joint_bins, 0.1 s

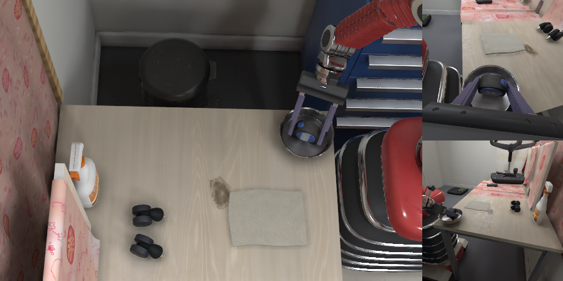R joints 41 29 131 54 55 -157, 388 -77 41, 23 67 -71, 95 -33 0, 72. Camera 723 661 1800, -4 -38 -93, -100 -1 5

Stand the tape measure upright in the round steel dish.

128 129 128 128 128 127 123
